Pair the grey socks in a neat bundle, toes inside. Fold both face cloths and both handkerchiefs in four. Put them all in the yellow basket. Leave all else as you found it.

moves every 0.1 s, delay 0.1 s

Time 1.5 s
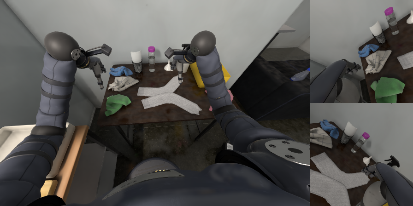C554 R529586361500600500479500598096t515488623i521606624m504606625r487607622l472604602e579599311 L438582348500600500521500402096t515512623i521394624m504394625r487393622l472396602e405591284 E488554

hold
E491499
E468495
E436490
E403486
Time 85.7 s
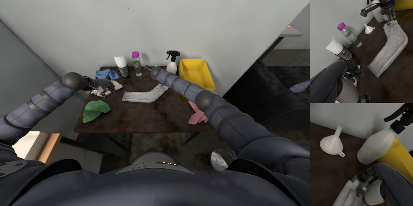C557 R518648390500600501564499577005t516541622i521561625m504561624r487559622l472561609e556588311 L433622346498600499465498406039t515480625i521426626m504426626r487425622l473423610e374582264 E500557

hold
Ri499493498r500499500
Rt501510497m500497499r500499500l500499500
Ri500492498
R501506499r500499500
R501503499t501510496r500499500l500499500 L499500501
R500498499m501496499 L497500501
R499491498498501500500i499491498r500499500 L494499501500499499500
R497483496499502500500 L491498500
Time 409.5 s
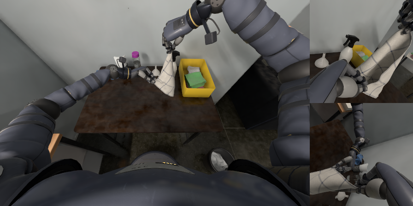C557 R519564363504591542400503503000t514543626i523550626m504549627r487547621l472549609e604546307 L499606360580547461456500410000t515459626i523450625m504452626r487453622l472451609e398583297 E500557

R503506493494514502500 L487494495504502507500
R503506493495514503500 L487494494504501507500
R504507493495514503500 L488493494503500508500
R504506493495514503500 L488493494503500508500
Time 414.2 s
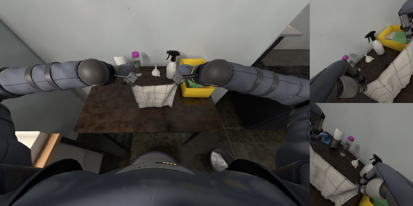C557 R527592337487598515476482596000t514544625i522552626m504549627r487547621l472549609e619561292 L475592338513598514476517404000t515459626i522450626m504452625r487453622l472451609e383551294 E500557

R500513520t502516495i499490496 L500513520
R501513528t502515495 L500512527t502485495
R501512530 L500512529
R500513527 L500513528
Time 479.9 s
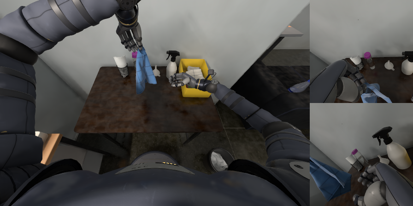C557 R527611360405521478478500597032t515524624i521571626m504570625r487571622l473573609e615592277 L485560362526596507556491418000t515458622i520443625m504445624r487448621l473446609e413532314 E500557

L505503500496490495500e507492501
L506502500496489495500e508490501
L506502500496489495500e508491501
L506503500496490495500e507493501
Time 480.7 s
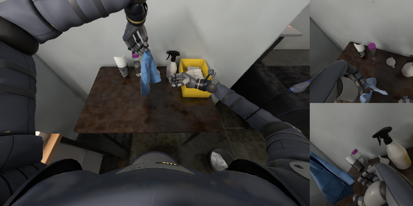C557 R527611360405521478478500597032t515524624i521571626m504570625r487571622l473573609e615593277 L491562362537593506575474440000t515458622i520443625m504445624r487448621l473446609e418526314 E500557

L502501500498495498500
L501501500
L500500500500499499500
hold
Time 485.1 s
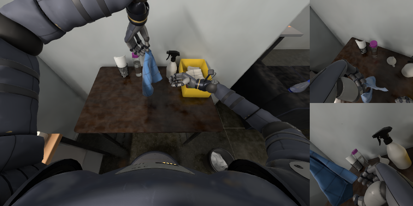C557 R527611360405521478478500597032t515524624i521571626m504570625r487571622l473573609e615593277 L492562362539592506578470445000t515457622i520443625m504445624r487448621l473446609e420527315 E500557

hold
hold
hold
hold
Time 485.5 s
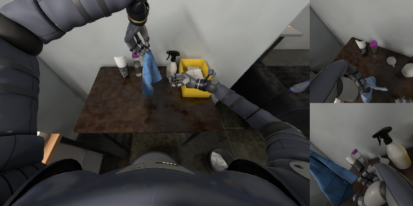C557 R527611360405521478478500597032t515524624i521571626m504570625r487571622l473573609e615593277 L492562362539592506578470445000t515457622i520443625m504445624r487448621l473446609e420527315 E500557

hold
hold
hold
hold
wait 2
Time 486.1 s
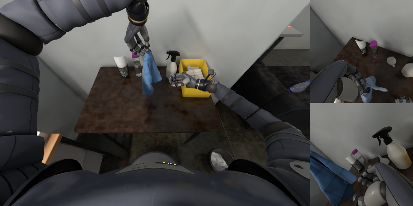C557 R527611360405521478478500597032t515524624i521571626m504570625r487571622l473573609e615593277 L492562362539592506578470445000t515457622i520443625m504445624r487448621l473446609e420527315 E500557

hold
hold
hold
hold
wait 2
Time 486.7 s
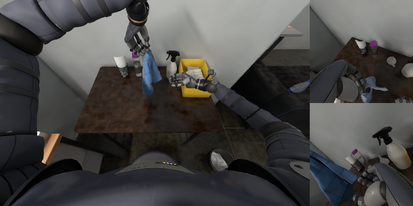C557 R527611360405521478478500597032t515524624i521571626m504570625r487571622l473573609e615593277 L492562362539592506578470445000t516457622i520443625m504445624r487448621l473446609e420527315 E500557

hold
hold
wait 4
R499498506500499500500
R498497512500498500500
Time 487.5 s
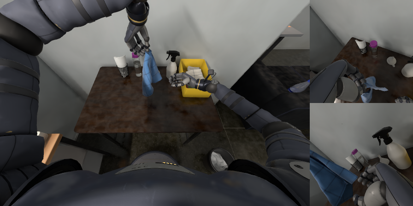C557 R527611361405521478477500597032t515523624i521571626m504570625r487571622l473573609e614593278 L492562362539592506578470445000t516457622i520443625m504445624r487448621l473446609e420527315 E500557

R496496517500496500500 L500500500
R495496520500495500500
R493496520500495500500
R492497518500495500500
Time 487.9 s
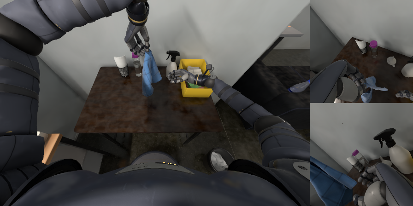C557 R525610367406521473472500596032t515523624i521571626m504570625r487571622l473573609e609593284 L492562362539592506578470445000t516457622i520443625m504445624r487448621l473446609e420527315 E500557

R491498514500496500500
R489499509
R488500504500499499500
R488500501
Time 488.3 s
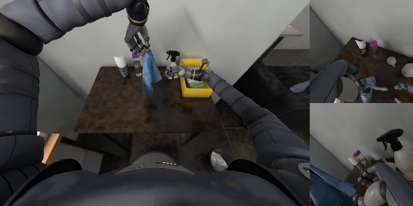C557 R521609373408520467467500594032t515523624i521571626m504570625r487571622l473573609e602592292 L492562362539592506578470445000t516457622i520443625m504445624r487448621l473446609e420527315 E500557

R486501499
R483503496e497501502
R483504494
R484504493
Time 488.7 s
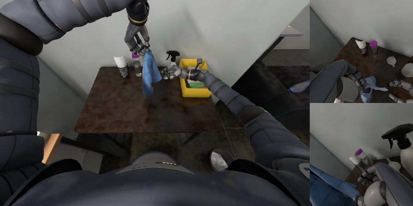C557 R514610372408521467466500594032t515523624i521571626m504570625r487571622l473573609e599593294 L492562362539592506578470445000t516457622i520443625m504445624r487448621l473446609e420527315 E500557

R486504492
R490503493
R495501495
hold
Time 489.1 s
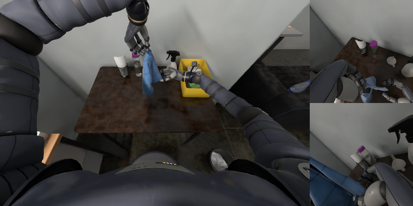C557 R509611370408521467466500594032t515523624i521571626m504570625r487571622l473573609e599594293 L492562362539592506578470445000t516457622i520443625m504445624r487448621l473446609e420527315 E500557

R500500500
hold
hold
hold
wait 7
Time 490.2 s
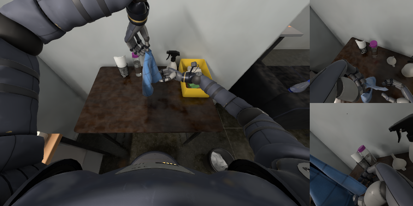C557 R508611369408521467466500594032t515523624i521571626m504570625r487571622l473573609e599594293 L492562362539592506578470445000t516457622i520443625m504445624r487448621l473446609e420527315 E500557

hold
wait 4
Rt500505500i500494500m500495500r500495500l500495500
hold
Rt500502500i500498500m500499500
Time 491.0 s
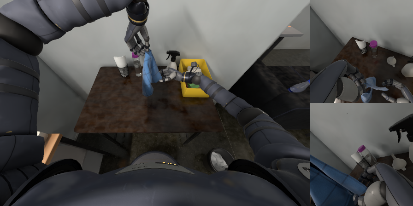C557 R508611369408521467466500594025t515527624i521566626m504567625r487567622l472569609e599594293 L492562362539592506578470445000t516457622i520443625m504445624r487448621l473446609e420527315 E500557

Rt500506499i500497499m500499500
Rt500504500i500494500m500495500r500494500l500495500
Ri500495500m500495500
Rt500502501i500496500m500495500l500495500
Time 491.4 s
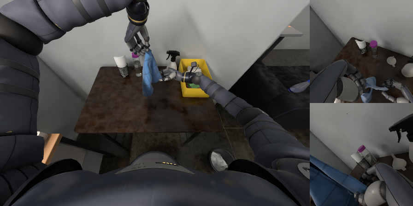C557 R508611369408521467466500594017t515531624i521562625m504564625r487563622l472565609e599594293 L492562362539592506578470445000t516457622i520443625m504445624r487448621l473446609e420527315 E500557

Rt500499500m500499500l500498500
Rt500505499i500496499m500498500
Rt500501500i500499500m500499500
Rt500505499i500498500r500495500l500495500
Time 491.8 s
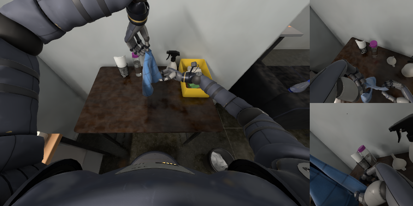C557 R508611369408521467466500594010t515534624i521558625m504560625r487560622l472562609e599594293 L492562362539592506578470445000t516457622i520443625m504445624r487448621l473446609e420527315 E500557

Rt500503501i500497501m500495500r500494500
Rt500504500i500496500r500494500l500495500
Rt500503501i500495500m500495500r500494500l500495500
Rt500505500i500494500m500495500l500495500
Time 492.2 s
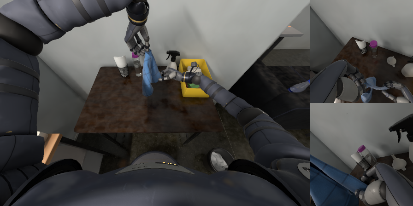C557 R508611369408521467466500594003t515537624i521555626m504556625r487554622l472556609e599594293 L492562362539592506578470445000t516457622i520443625m504445624r487448621l473446609e420527315 E500557

Ri500495500m500495500
Rt500506500i500494499m500495500r500495499l501495500
Rt500507500i500494498m500494500
hold
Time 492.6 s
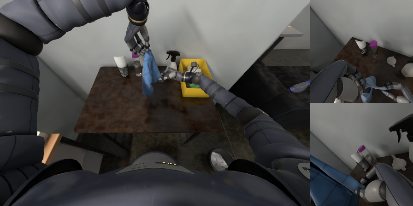C557 R508611369408521467466500594000t515540626i522552626m504551626r487549622l472551609e599594293 L492562362539592506578470445000t516457622i520443625m504445624r487448621l473446609e420527315 E500557

Rt500506498m500498499
Rt501513496i499492497m500495498l500499500
Rt501518494i498489496m501494497
Rt502520494i498489496
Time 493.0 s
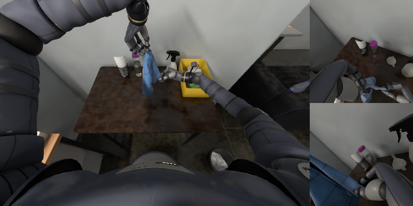C557 R508611369408521467466500594000t515540626i522551626m504549626r487547621l473549609e599594293 L492562362539592506578470445000t516457622i520443625m504445624r487448621l473446609e420527315 E500557

Rm501494497
hold
hold
hold
hold
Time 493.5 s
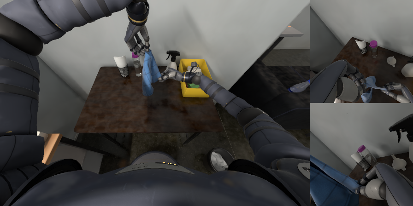C557 R508611369408521467466500594000t515541626i522551626m504549627r487547621l473549609e599594293 L492562362539592506578470445000t516457622i520443625m504445624r487448621l473446609e420527315 E500557

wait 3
L500500500500501500500
R501498499501500499500 L499501499500503501500
R503496498501499497500 L497502499500506502500
R504494497502498494500 L496503498501509503500
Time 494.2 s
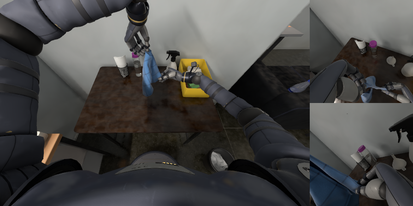C557 R509611369408522467466500594000t515541626i522551626m504549627r487547621l473549609e600593293 L491562362539592505577471443000t516457622i520443625m504445624r487448621l473446609e419527315 E500557

R505492496503498493500 L495504498501511504500
R505491495503498492500 L495504497501513505500
R506490495504498491500 L495504497502514505500
R506490494504499490500 L494505497502513505500
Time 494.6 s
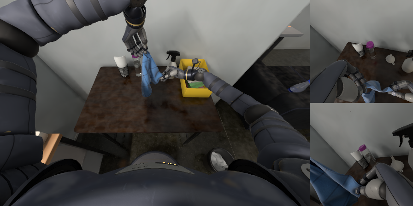C557 R511608367412532465464500593000t515541626i522551626m504549627r487547621l473549609e603588294 L489564361534594500568476431000t516457622i520443625m504445624r487448621l473446609e417528314 E500557

R506490494504499490500 L494505497502513504500
R506489494504499490500 L495505497502513504500
R505489494504499490500e513475502 L495505496502513504500
R505489494504499490500 L495505496503513504500e487500494
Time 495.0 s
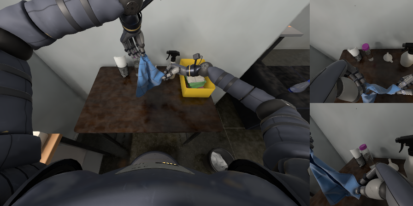C557 R514604365419549467462500592000t515541626i522551626m504549627r487547621l473549609e611577294 L486567360526597497552483416000t516457622i520443625m504445624r487448621l473446609e411530312 E500557

R505488494505499490500 L494505496503513504500
R505488494505500489500 L495505496503512503500
R505489494504500489500 L495505496503511502500
R505488493504500489500 L495505496504511502500
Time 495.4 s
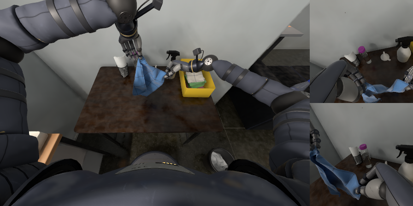C557 R516600362427562470462499592000t515541626i522551626m504549627r487547621l473549609e614569295 L484569358521598497538489408000t516457622i520443625m504445624r487448621l473446609e407530311 E500557

R504488493505500489500 L495506495504511502500
R504488493505501489500 L495506495504511502500
R504488492505501488500 L495505495504511502500
R504487492505502488500 L496505495504511502500
